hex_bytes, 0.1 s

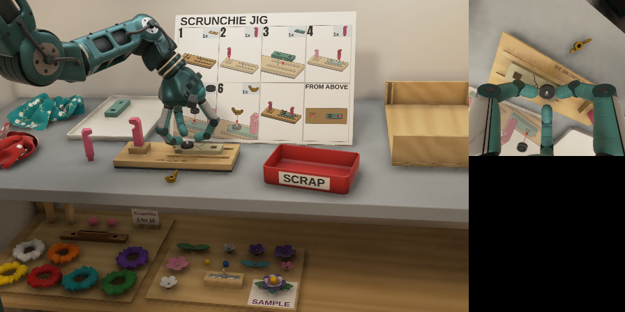R -131 493 1119, 0 100 0, -98 0 20, 31, tips 0 -25 136, 20 12 135, -20 12 135. Camera 541, -3 43 90, 100 6 0

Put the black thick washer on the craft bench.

7F97FC817800800800C5F800800800800800800800800800
